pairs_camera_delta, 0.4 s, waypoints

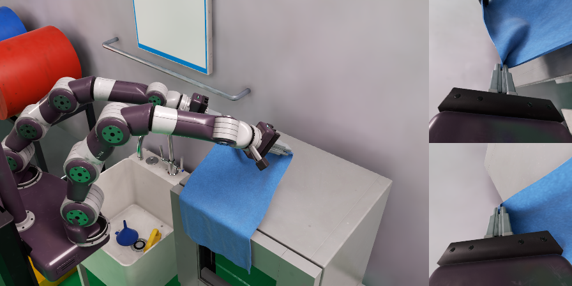R 196 17 1239, 76 22 61, -52 76 38, 3. L 31 -64 1361, 92 35 19, -39 73 56, 3. Camera 2308, -1 -81 -59

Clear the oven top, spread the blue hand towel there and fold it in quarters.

R: position x=+51 y=+17 z=+97 rotation rx=-9.3 ry=-6.2 rz=-1.3 grip=-3 | L: position x=+50 y=+19 z=+96 rotation rx=-5.4 ry=-6.3 rz=-4.3 grip=-2
